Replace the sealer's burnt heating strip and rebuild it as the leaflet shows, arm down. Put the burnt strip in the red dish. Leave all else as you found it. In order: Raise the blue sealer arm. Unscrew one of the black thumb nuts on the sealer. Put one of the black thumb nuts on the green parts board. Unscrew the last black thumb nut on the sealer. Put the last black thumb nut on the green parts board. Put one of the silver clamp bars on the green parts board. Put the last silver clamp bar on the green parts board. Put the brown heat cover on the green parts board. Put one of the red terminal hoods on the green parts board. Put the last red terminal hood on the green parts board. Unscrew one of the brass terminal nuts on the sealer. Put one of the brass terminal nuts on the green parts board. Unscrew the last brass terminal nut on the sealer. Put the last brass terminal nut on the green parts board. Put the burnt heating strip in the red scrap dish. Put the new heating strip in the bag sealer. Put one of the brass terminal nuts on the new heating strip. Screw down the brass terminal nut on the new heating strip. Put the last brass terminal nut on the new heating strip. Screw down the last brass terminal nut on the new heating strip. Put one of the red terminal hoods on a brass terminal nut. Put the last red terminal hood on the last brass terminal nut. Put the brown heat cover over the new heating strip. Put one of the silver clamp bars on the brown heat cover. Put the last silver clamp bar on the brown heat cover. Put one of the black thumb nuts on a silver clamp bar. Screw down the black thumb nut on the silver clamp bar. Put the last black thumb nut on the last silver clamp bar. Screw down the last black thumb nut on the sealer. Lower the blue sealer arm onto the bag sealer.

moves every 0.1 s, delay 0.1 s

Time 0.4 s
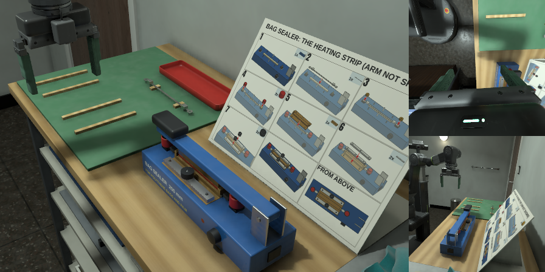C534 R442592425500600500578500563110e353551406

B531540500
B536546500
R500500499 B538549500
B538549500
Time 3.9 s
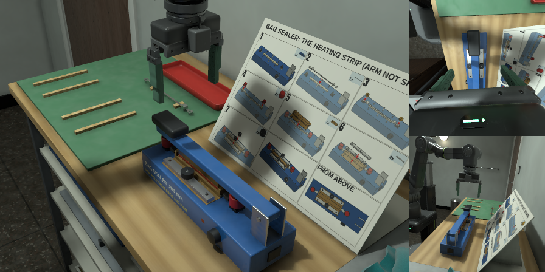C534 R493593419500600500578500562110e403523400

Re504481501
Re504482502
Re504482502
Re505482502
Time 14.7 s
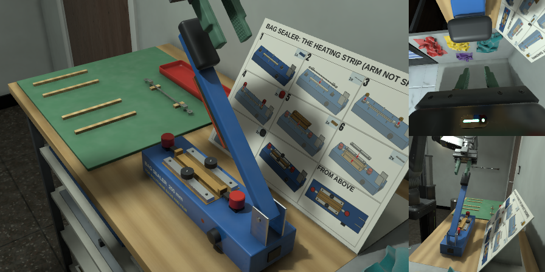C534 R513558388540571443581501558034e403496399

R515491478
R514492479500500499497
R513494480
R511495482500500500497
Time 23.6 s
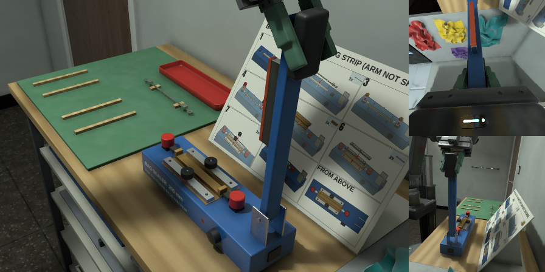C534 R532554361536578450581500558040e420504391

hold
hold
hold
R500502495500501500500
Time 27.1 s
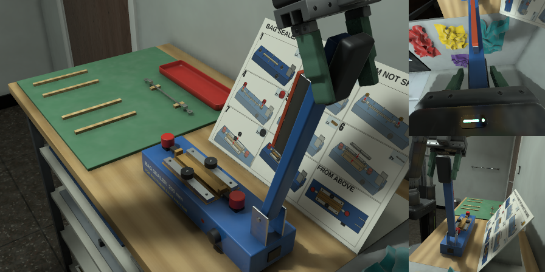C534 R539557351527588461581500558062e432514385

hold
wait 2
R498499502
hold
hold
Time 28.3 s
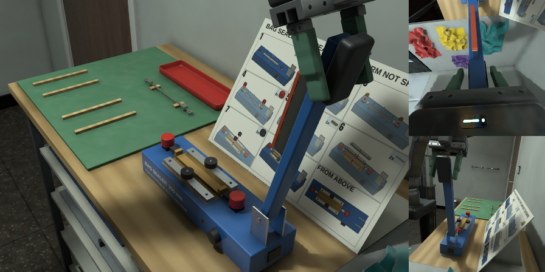C534 R536557354526589462582500557062e429512386

R474499533504500503492
R469508537505500504500
R467518538507500505500
R468530535508500506500
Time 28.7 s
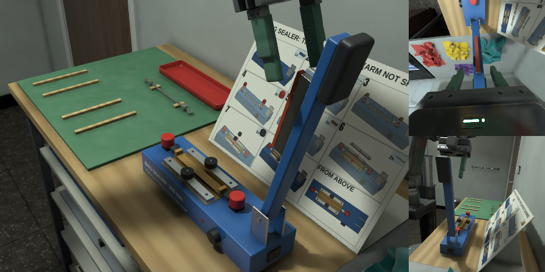C534 R525561370522592469582500558054e420504391

R470537531509500507492
R471541529509500507500
R470541528509500507492
R470541528510500506500
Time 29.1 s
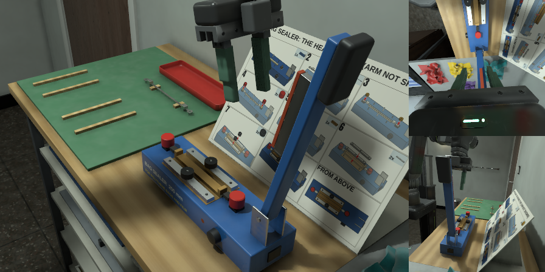C534 R513578383512597481582501558038e415501393

R471540527510500506500
R471540527509500507500
R471541528509500507500
R474543526507500505500
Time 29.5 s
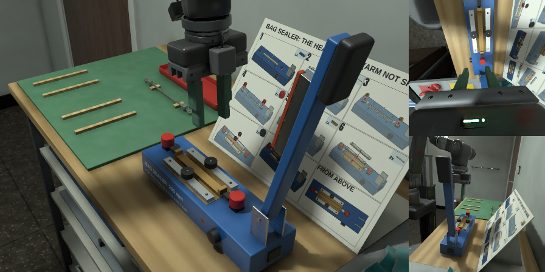C534 R501596395503600494582501558038e413501395

R478544522506500504500
R484541517
R490536511
R494527507
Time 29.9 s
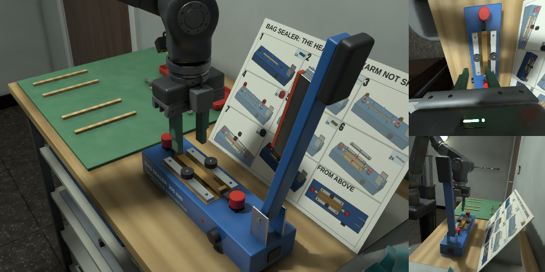C534 R494614403500600499582501558038e417503399

R496518504
R497509501
R498503500
hold
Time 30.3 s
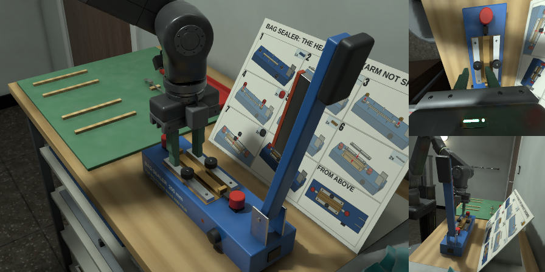C534 R493619404500600499582501558038e419505400

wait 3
R500499499
hold
R500499499
hold
hold
R499503499501497500500
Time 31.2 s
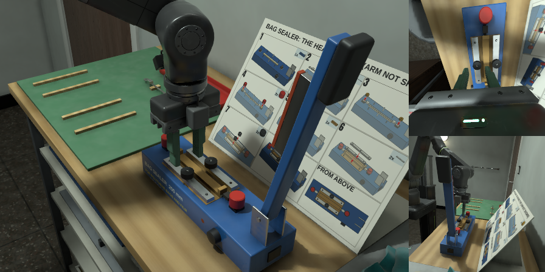C534 R493619404500600499582501558038e419505400

R500506499501494500500
R500510499500491500500
R500511500500489500500
R499512500500489500500
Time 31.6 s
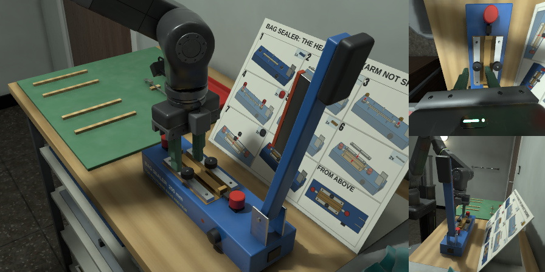C534 R493623404500600500574500567038e421507400

R499511499501491500500
R499511499501494500500
R499510499
R499507500
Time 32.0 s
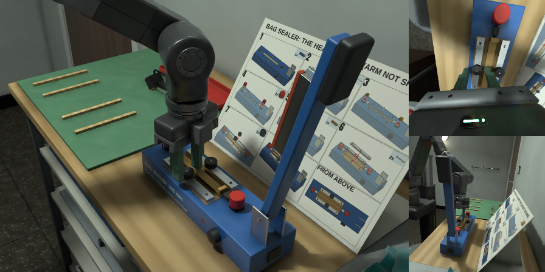C534 R493628403499600501567500574038e423509400

hold
hold
hold
R499499500500500499462
hold
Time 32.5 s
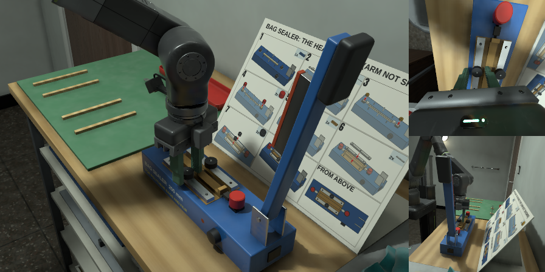C534 R493629404500600501567500574038e424509400

hold
hold
hold
hold
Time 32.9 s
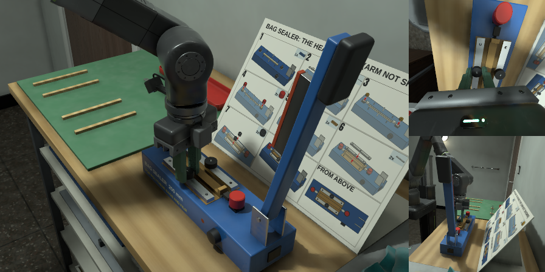C534 R493629404500600501567499574023e423509401

hold
hold
R499499499
R499498499
R499497499
R499496499
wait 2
R499496499499498501500
R499497499499496501500
R499497499500494500500
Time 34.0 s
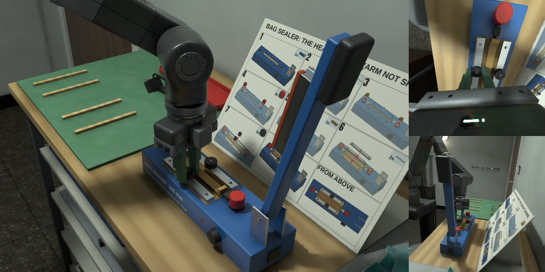C534 R493629404500600500566500575023e423509401

R499497499500493500500
R499497499500493500500
R499497499500493500500
hold
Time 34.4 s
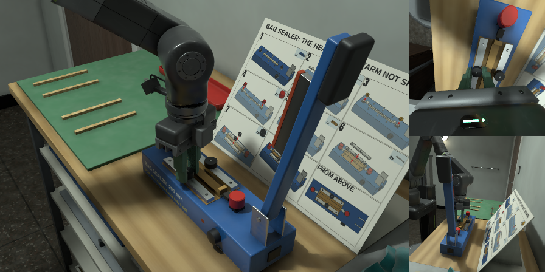C534 R493629404500600500558500581023e423509401

hold
R499497499500492500500
R499497499500483500500
R499497499500473500500
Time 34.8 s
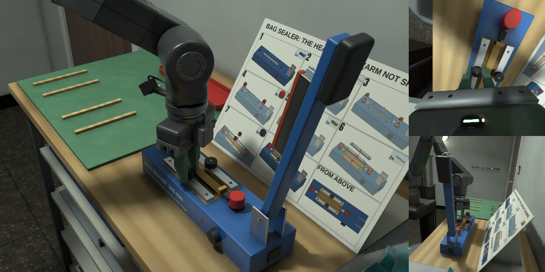C534 R493629404500600501550500587023e423509400

R499498499500465500500
R499498499500459500500
R499498499500455499500
R499498499500453499500
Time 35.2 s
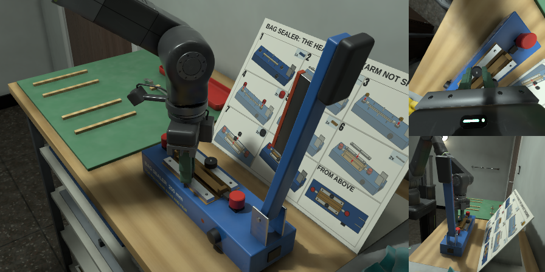C534 R493629404500600500499500600023e424509401

R499498499500454500500
R499498499500458500500
R499498499500465500500
R499498498500474500500
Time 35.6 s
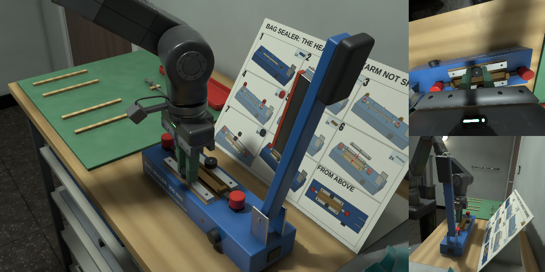C534 R493629404500600500440500580023e424509401

R499498498500482500500
R499498498500491500500
hold
hold
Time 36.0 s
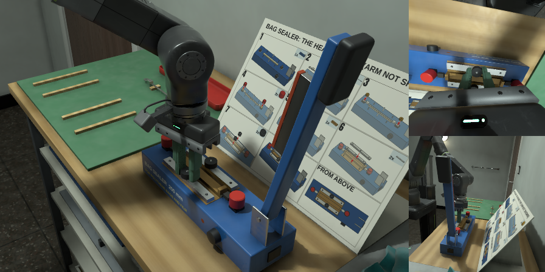C534 R493629404500600500424500565023e423509401

R499497498
R499496498
R499495498
R499494498
R499493498500500500500
R499492498
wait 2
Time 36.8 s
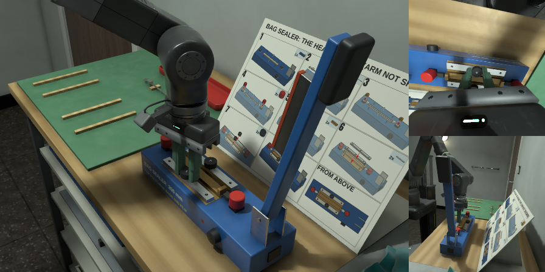C534 R493629404500600500424500565023e423508400

hold
R501495500
R500498500500498499500
R501498500500490499500
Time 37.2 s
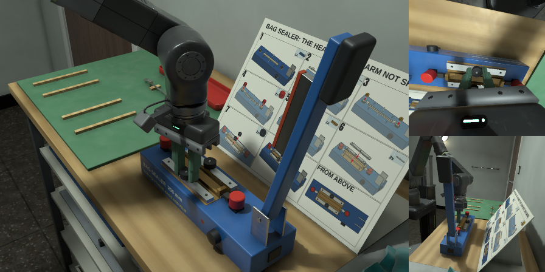C534 R493629403500600500423500564023e423508400

R501498500500480500500
R501498500500466500500
R501498500500454499500
R501498500501448499500
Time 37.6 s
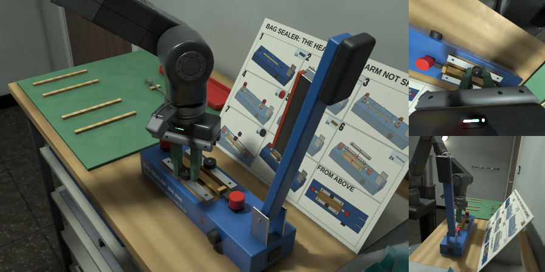C534 R493629403499600500403499522023e424509401

R501499500501446499500
R501498500501446499500
R501498500500446499500
R501498500500445499500
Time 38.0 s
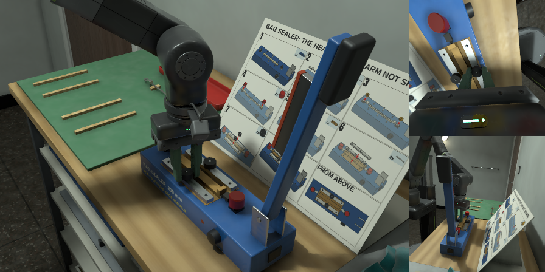C534 R493629403499600500416500446023e424509401

R501499500501445499500
R501499500501449499500
R502499501501454499500
R502499501501463499500
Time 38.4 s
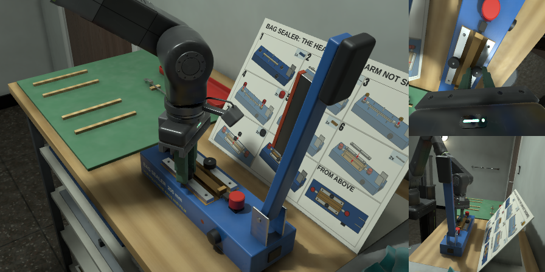C534 R493629403499600500474500403023e424509400

R502499501501473499500
R502499501501483499500
R502499501501491499500
hold
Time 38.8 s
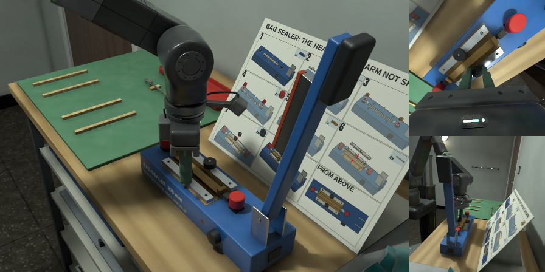C534 R493629403499600500502500400023e424509401

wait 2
R501499500
R500500499501500499515
R500500499501500499511
hold
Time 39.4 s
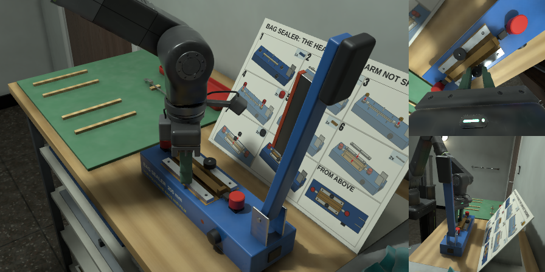C534 R493629403499600500503500400023e424509400

hold
R498500499500502500500
R498500499500510500500
R499500500500520500500
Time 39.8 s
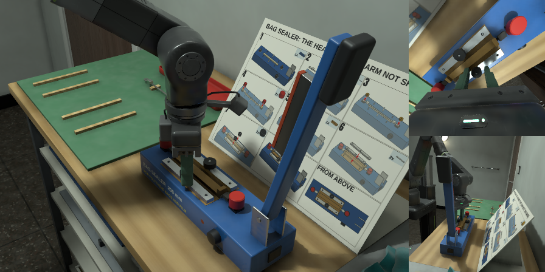C534 R493629403499600500500500400034e424509400

R499499500500534500500
R499499500500546500500
R499499500500551500500
R499500499500552500500
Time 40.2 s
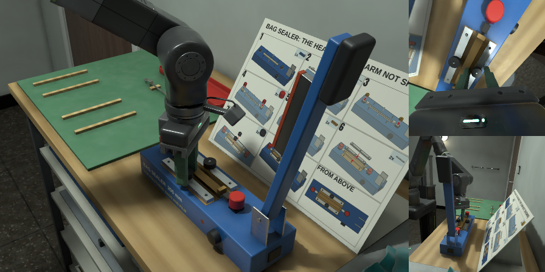C534 R493629403500600501448500415034e423508400

R499500499500552500500
R499499499500552500500
R499499500500552500500
R499499500500552501500
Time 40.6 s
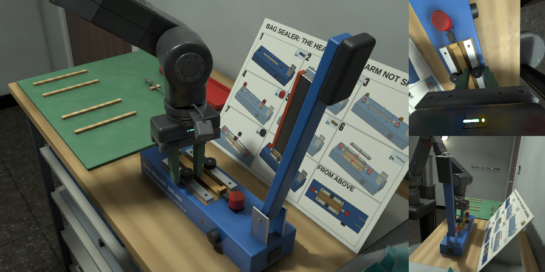C534 R493629403500600501403500475034e423508400

R499500500500552501500
R499500500500552500500
R499499500500552500500
R499499500500552500500
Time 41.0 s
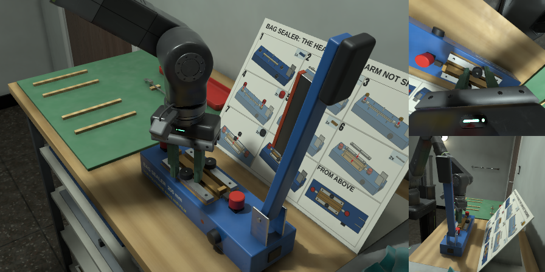C534 R493629403500600501413500550034e423508400

R499499499500552500500
R499499499500552501500
R499499500500552501500
R500500500500552500500
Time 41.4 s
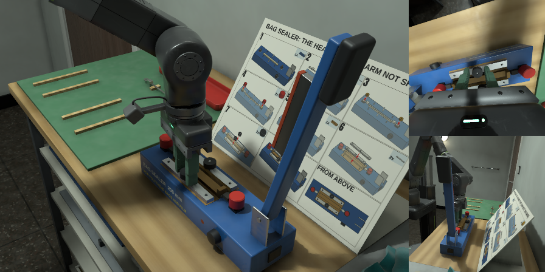C534 R493629403500600500473499596034e423508400

R499500500500552500500
R499499499500552500500
R499499499500552500500
R499499499500552500500
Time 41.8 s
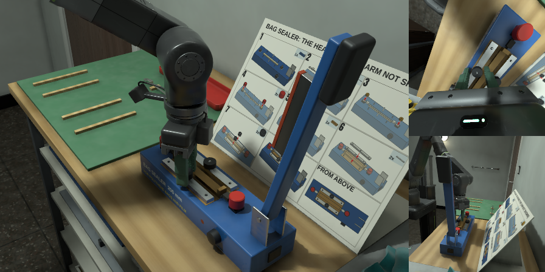C534 R493629403500600500548500588034e423508400

R499499500500552500500
R499499500500552500500
R499499500500552500500
R499500500500552500500
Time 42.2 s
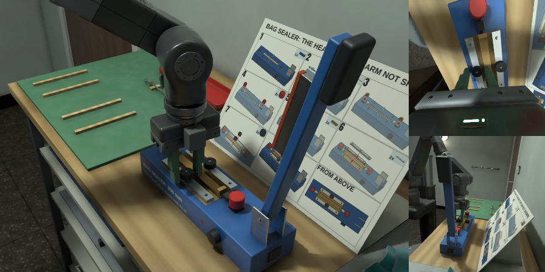C534 R493629403500600500596500530034e423508400

R500500500500552500500
R500500500500552500500
R499499499500552500500
R499499499500550500500
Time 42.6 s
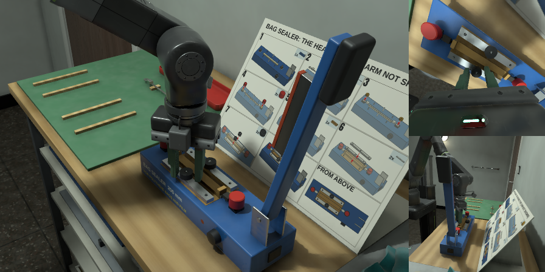C534 R493629403500600500589500454034e423509400

R499499499500538500500
R499500500500525500500
R499500500500514500500
R499499500500507500500
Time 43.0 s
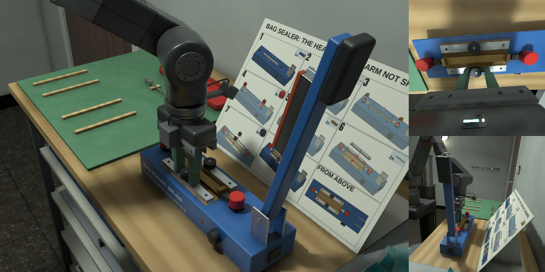C534 R493629403500600500556501417034e424509400

hold
hold
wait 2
R499500500500500500466
hold
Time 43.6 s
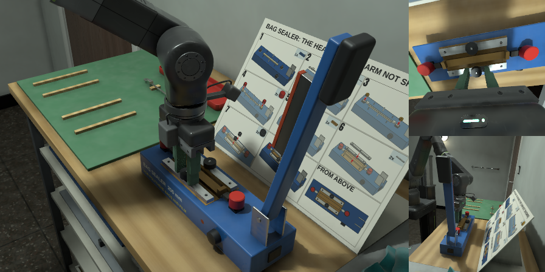C534 R493629403499600500553501415034e423509400

hold
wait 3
R499498500
R499497500500499499500
R499497500500491499500
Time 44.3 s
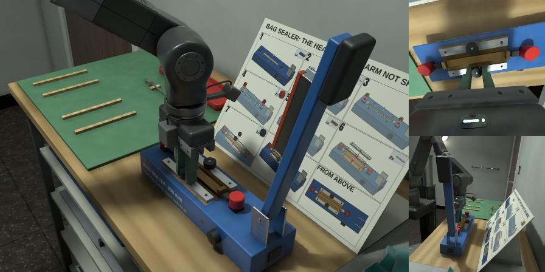C534 R493629403499600501553501415023e423508400

R499497500500479499500
R499497500500465500500
R499497500500454500500
R499497500500449499500
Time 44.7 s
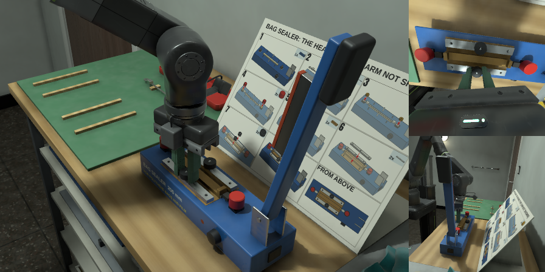C534 R493629403499600500586501449023e423508400

R499497500500448499500
R499497500500448500500
R499497500500448500500
R499497500500448500500
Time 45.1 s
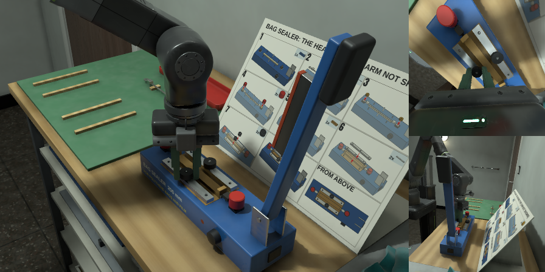C534 R493629403500600500597500524023e423508400

R499497500501448500500
R499497500501448500500
R499497500500448500500
R499497500500448499500
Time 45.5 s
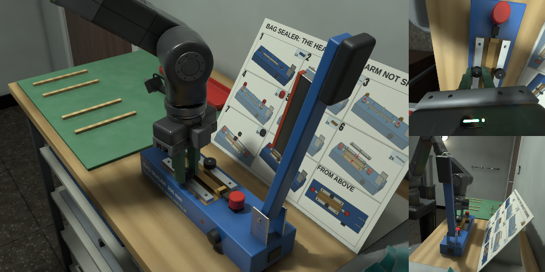C534 R493629403499600500553500585023e423508400

R499497500500448499500
R499498500500448500500
R499498500501448500500
R499498500501448500500
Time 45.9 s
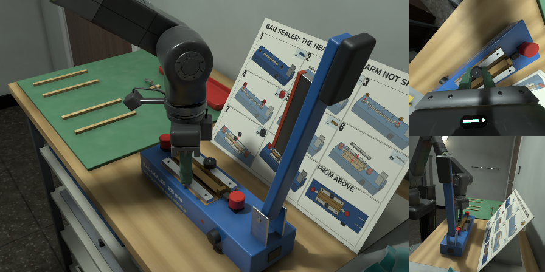C534 R493629403500600500479500598023e423508400

R499498500500448500500
R499497500500448500500
R499497500501448500500
R499497500501448500500
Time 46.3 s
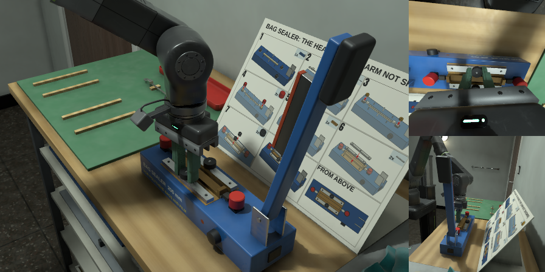C534 R493629403500600500417500555023e423508400

R499497500501448499500
R499497500501448499500
R499497500500448500500
R499498499500448500500
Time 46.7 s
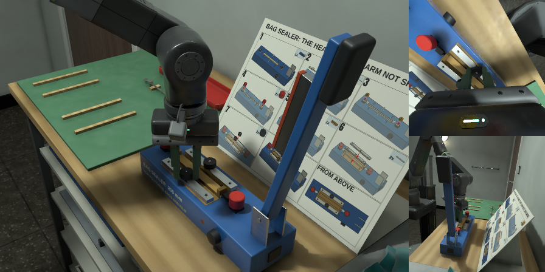C534 R493629403500600500402500482023e423508400

R499498499500448499500
R499498499500448499500
R499498499500447500500
R499498499500447500500
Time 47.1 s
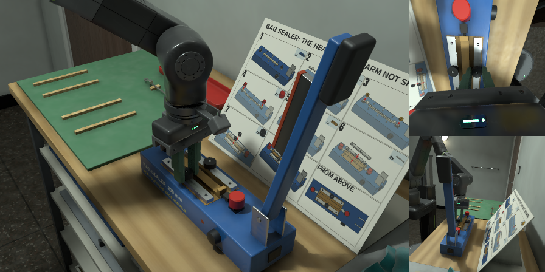C534 R493629403500600500435500424023e423508400

R499498499500450500500
R499498499500462500500
R499498500500475500500
R499498500500486500500
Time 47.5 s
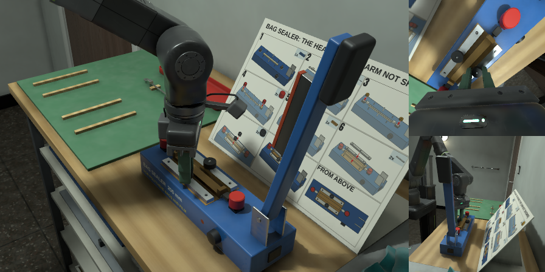C534 R493629403500600500496500400023e423508400

R499498500500493500500
R499498499500497500500
hold
hold
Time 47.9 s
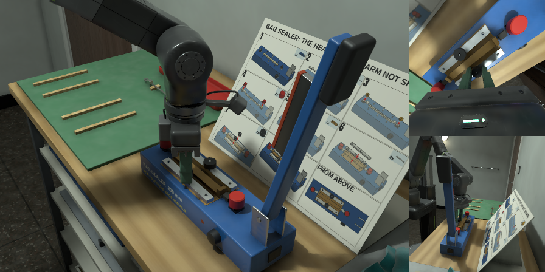C534 R493629403500600500503500400023e423508400

hold
R499499500500500500515
R499499500500500500511
hold
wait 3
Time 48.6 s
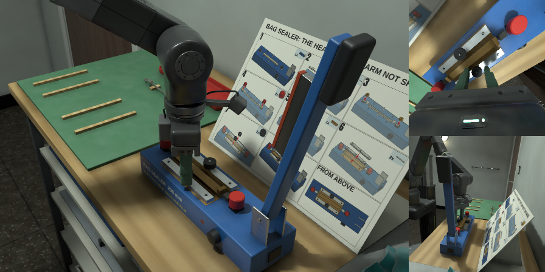C534 R493628403500600500503500400034e423508400

R499500499500502500500
R499500499500510500500
R499500500500520500500
R499499500500534500500
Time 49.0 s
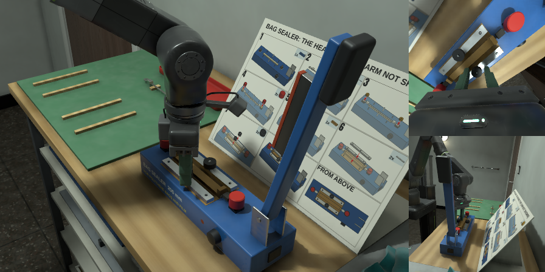C534 R493629403499600500488500401034e423509400

R499499500500546500500
R499499499500551500500
R499499499500552500500
R499499500500553500500
